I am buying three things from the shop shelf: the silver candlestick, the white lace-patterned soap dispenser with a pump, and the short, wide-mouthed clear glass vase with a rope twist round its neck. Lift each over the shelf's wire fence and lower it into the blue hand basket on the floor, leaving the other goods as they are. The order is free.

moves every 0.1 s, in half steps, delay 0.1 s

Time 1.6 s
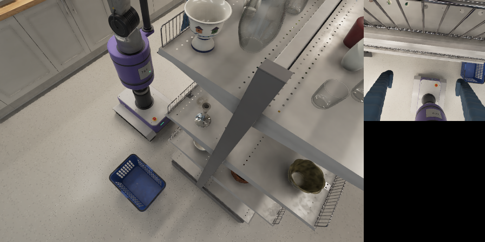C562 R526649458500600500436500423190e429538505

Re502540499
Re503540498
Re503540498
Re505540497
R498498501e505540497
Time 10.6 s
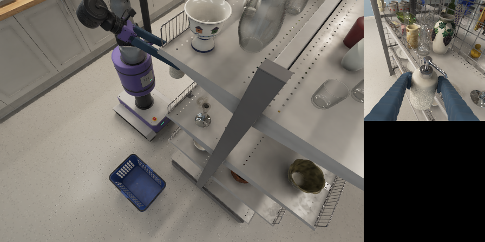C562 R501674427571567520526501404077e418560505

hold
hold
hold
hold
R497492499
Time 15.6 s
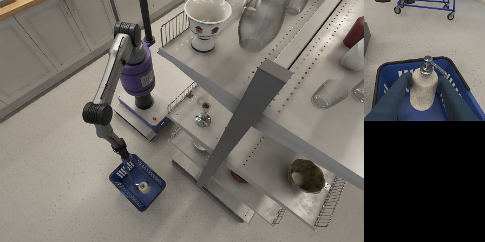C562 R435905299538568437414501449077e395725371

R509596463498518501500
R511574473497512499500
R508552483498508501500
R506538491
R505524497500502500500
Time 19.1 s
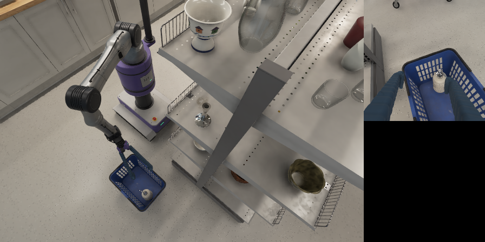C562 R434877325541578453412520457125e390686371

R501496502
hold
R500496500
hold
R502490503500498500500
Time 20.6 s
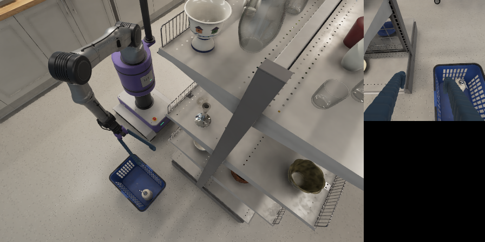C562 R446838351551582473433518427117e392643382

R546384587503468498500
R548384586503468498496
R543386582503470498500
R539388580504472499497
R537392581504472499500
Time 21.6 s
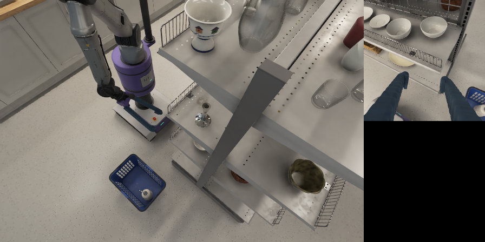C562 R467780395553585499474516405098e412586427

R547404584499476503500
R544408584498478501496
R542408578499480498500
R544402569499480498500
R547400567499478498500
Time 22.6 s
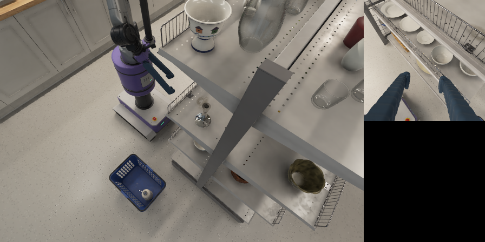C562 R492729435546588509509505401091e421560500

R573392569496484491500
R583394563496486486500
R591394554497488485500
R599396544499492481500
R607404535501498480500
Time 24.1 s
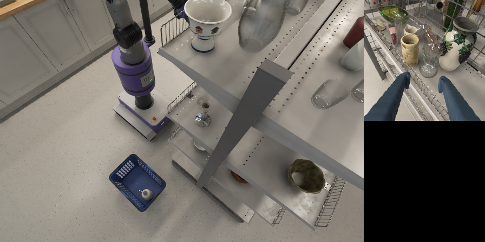C562 R555680459565576506511499401088e409560517

R512488499504504495500
R529482497506506491500
R558494497508510490500
R580512497509512492500
R588532495
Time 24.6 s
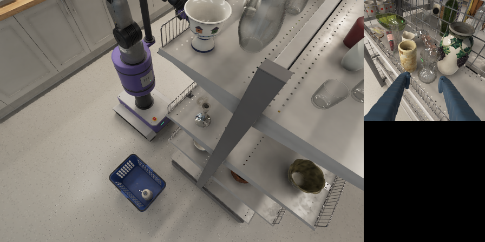C562 R561679458569572506506502400088e412560515

R583542491498500497500
R570540494493496497500
R558530500493496497500
R544520502495498496500
R537516502
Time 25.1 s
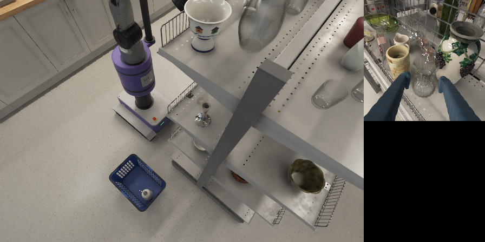C562 R582689457570572505506501400088e429560503

R527514501
R520510501
R516506502
R511502502500500500460
R507500503500500500460
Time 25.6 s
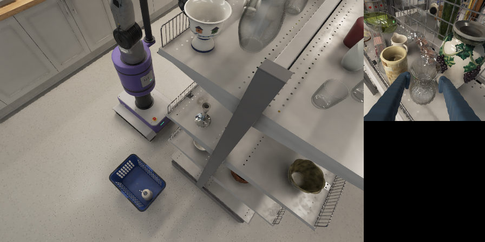C562 R589693457570571504506500400088e436561499

R501498502500500500460
R498496501500500500490
R498494501500500500490
R493482500500500500490
R484466498
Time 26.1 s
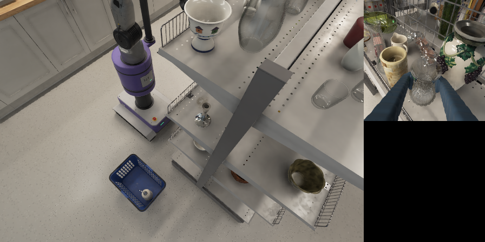C562 R590694457570571504506500400067e436561499

R476444492499500496500
R470426487498500494500
R458414484497498492500
R448410484496498493500
R439416488498498494500
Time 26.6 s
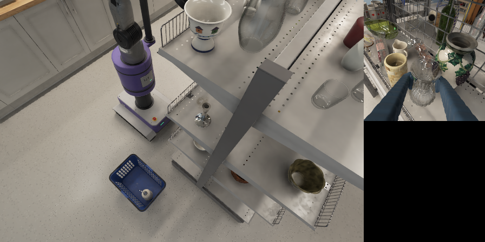C562 R583679455573569504507499400067e425560505

R429426494499498496500
R415436499502494499500
R401446503501488502500
R393466502500484507500
R392486500499482510500
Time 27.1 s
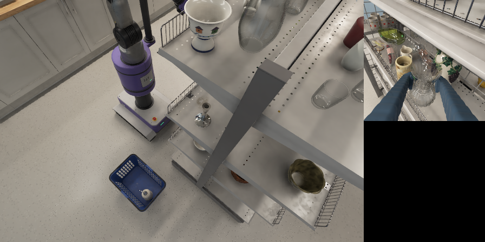C562 R562661454575565509513500401067e410560517

R389508499499478510500
R385528500499476510500
R386546492499480510500
R392560483499482510500
R396578470498486508500
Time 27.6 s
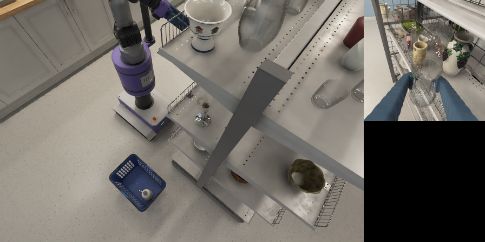C562 R532665453569569523531500405067e412560521

R400592458
R409594460499500506500
R420586462497504507500
R438568472498504508500
R458550477498504508500
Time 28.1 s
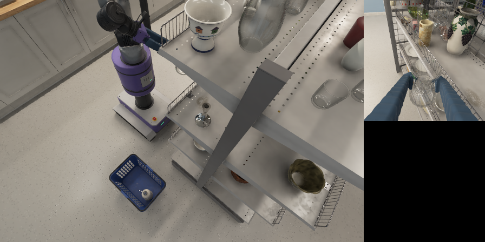C562 R507688443568569525534500406067e418559508

R478530486
R491510494
hold
hold
R497498499
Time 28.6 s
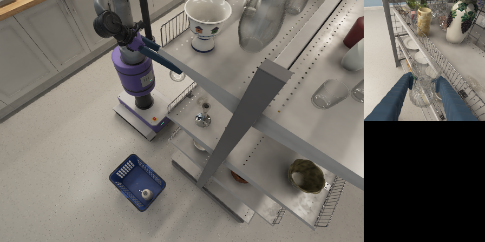C562 R501696439566571523533500406067e419560503

R487512492502502499500
R476530482502506499500
R458554466500510500500
R443576454499514503500
R435594442499520503500
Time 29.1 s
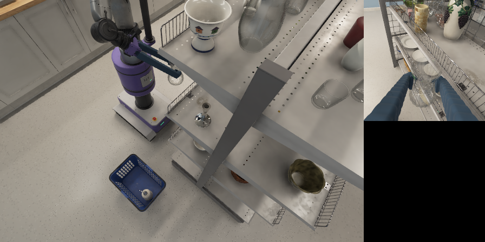C562 R496703435568570520529500404067e419560497

R432606434501524504500
R432612430500526507500
R435610428500528507500
R441606429500530507500
R440602427500530507500
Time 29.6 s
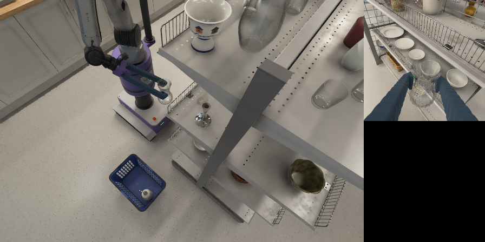C562 R479732417572569504506500400067e411566467

R440602420502532506500
R440602410502532506500
R445602410502532506500
R451600415501532504500
R453600416501534504500
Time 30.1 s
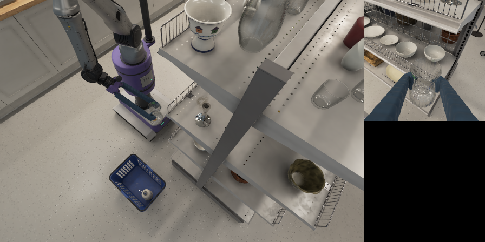C562 R464761394570570484478500402067e397582436

R454600413502536503500
R457600411502536503500
R456602409501538502500
R457602413501540502500
R453602418499542503500
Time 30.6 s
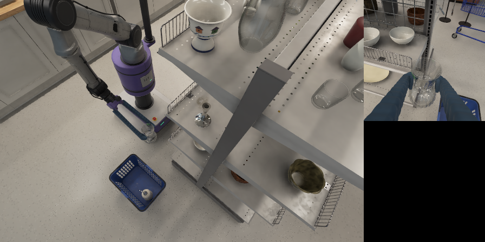C562 R452790371561570464448501415066e387607408

R455602422501542504500
R458606420502542503500
R460608421501544502500
R455610429501548502500
R451612434501550502500
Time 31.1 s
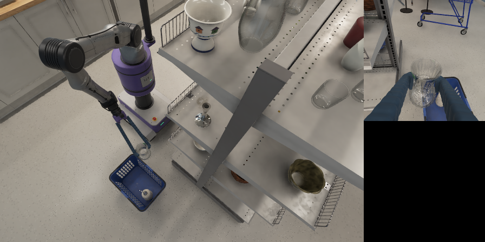C562 R439820349543571444420502440066e389639385

R448614436502550503500
R447614439501550504500
R450614442499550503500
R450616447499552503500
R447616453499554503500
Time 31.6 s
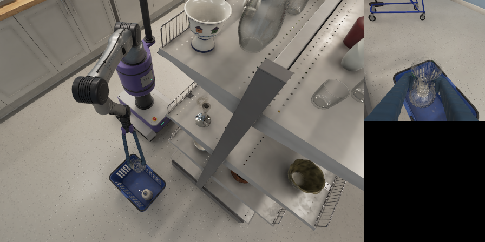C562 R425853333514572432402501481066e407674370

R446616459499554503500
R448618465499552503500
R452618472501550502500
R458614480500546500500
R464604486500542500500
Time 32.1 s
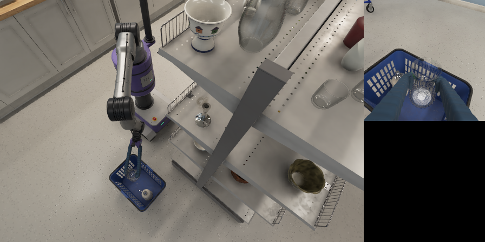C562 R409887323480572433404499527066e433706368

R466594484499540498500
R467590486499536498500
R466590489496532498500
R470584491496526498500
R473578492496520498500
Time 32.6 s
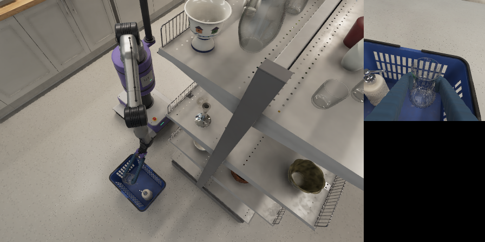C562 R398916320457572445420498560066e444732373

R479564490496512498500
R487552492496506498500
R496538493
R501528494
R503518498
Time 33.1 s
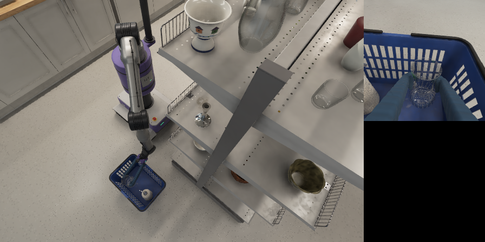C562 R392934318451571449428499569066e443751378

R503510498
R503504501
hold
hold
hold
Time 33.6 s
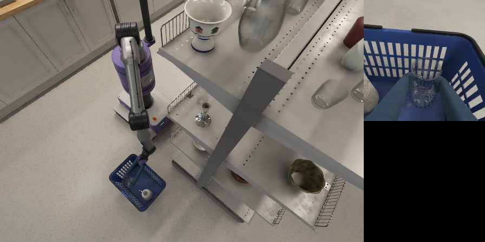C562 R393937318451570449428500569066e443755379

R499506498501500497536
hold
hold
hold
R504494502
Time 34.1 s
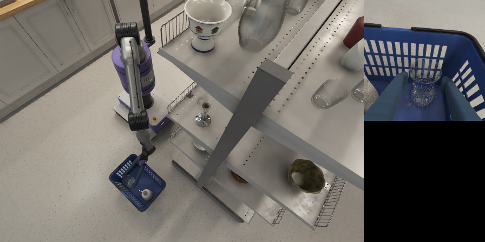C562 R392939318451571449428500569102e442755379

R508484509498500501500
R516470516
R525458524502500499500
R530450528504500495500
R535446527506502494500
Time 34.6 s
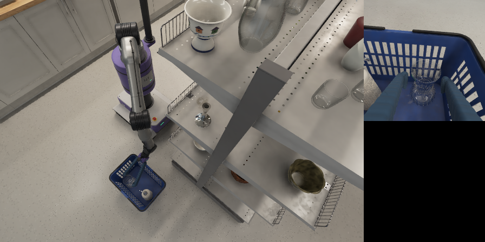C562 R396934321452571448427501569102e446750378

R535440524509502492500
R535430520512500489500
R535420520514496488500
R538408525517490489500
R540398528517486489500
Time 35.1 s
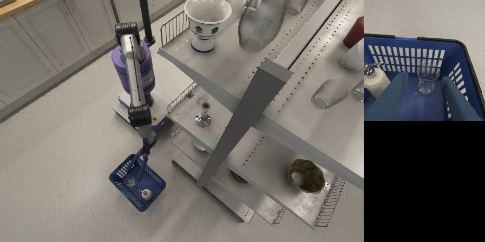C562 R406917328459578453426502567102e449726373

R542390530518480491500
R543386532519476492500
R543380532519474492500
R540376531517470493500
R538376535516468494500
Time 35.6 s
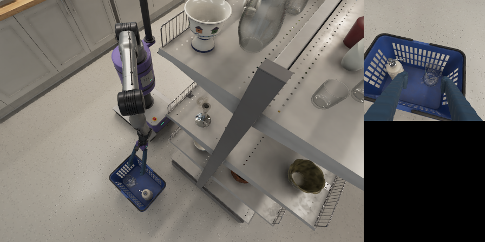C562 R417888336475587458414500551102e445688370

R539376541516466494500
R542376544514464496497
R538376542512462497507
R535378539512464497505
R534380540512466497500
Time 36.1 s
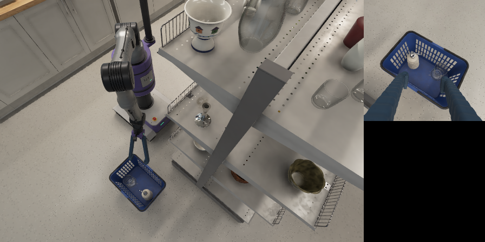C562 R428855347491592462402499521099e439650379

R536382543511466498497
R533384546509468499500
R528384546509470499500
R525386546508472502497
R523388542508474502500
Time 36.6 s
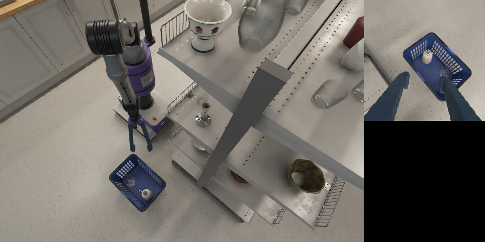C562 R437824359502595468400499491094e434616397

R525388541508476502497
R523386542507478503500
R525388541507482503500
R520418530507486503500
R511450517504492502500
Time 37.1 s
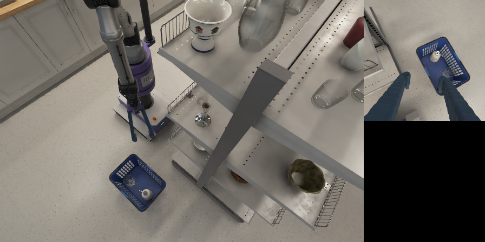C562 R443795370505596473405497470088e433588425

R509470511503494501500
R511470512503496501503
R509470511501496502500
R508472512501496502495
R505472511501496502500
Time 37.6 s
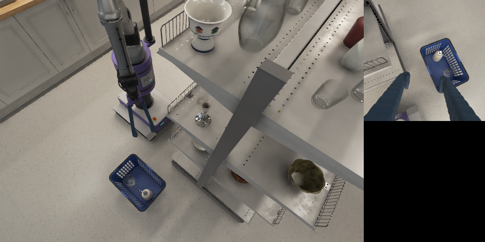C562 R446785374505597475407496465091e433581436

R508470512500496500500
R511470512500496500500
R515448519502492499500
R525414531503486501500
R535390539500484500495
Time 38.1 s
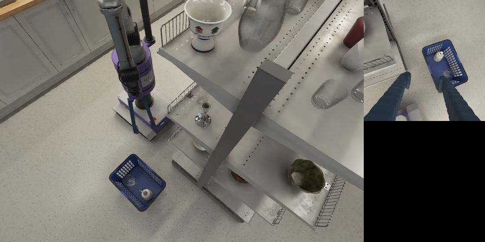C562 R448776377505597475408495460085e432575447

R535382539498482501500
R534382537498482501500
R537380538497482502500
R537378538496482501500
R541374533493480500500
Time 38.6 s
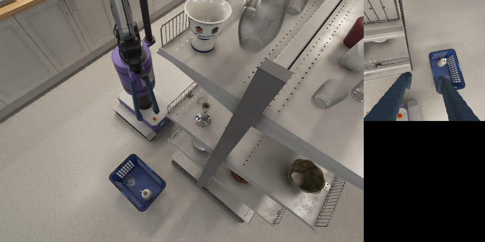C562 R457746387507596473416491446080e427562483

R547370527491480497500
R557370520489484495500
R565368514487486492500
R576372510485490488500
R586376503483494482500
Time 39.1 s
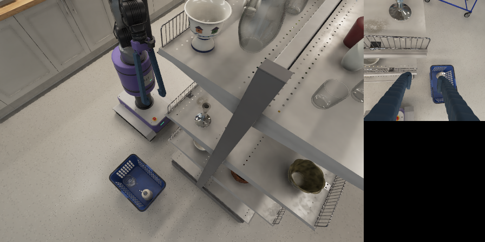C562 R471712394514592464425486435080e415560516

R595386487483498475500
R602398476484500469500
R600420467486502468500
R597440462488502472500
R580464468490500478500
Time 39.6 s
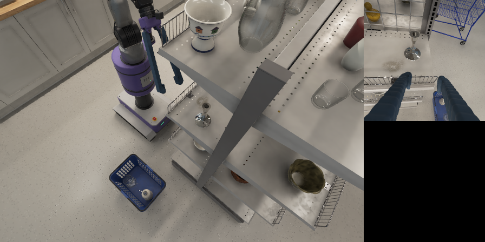C562 R496684390530581451423491437080e406561526

R557484477493498486500
R533494488495498489500
hold
hold
R514492496497500495500
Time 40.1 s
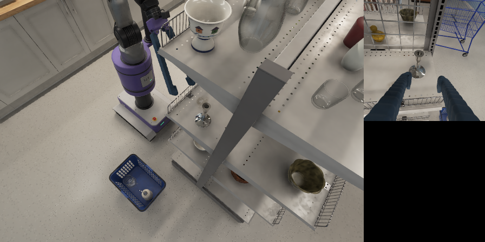C562 R508680385539575447422496438080e408560523

R531490484494500492500
R553496472492498488500
R570504458489498488500
R578516444493498490500
R577522439496498493500
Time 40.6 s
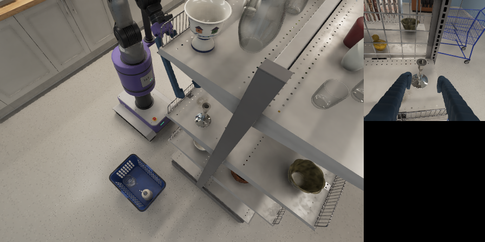C562 R519680379544569443422498437080e413560517

R562522445
R548520461501500497500
R534514472
R526516478
R519514485
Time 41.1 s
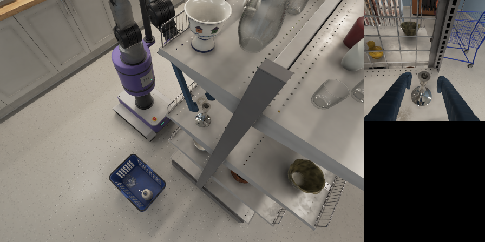C562 R534686366546568443422500437080e426560499

R513510487
R509506489
R507506493499500498460
R502502496499500498460
R500498500498500501460
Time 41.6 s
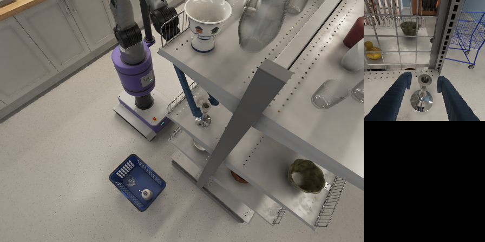C562 R537690362547567443422500437080e431561494

R498496501500500500460
R498496501500500500460
hold
R499494503
R496482508
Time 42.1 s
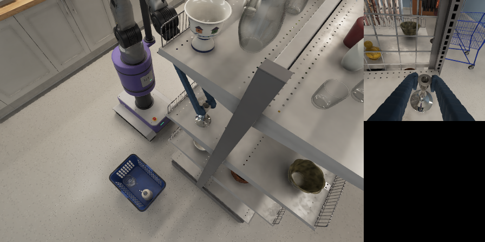C562 R537690362547567443422500437039e431561494

R488468515
R476450521498500497500
R462438530497502495500
R453424541495504496500
R444414549496504498500
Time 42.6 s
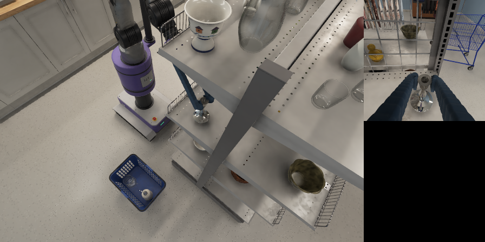C562 R533682366548566442422501437039e424560502

R433412552499506498500
R422416552502508499500
R408420549501512502500
R395426544502518503500
R376438534505526504500
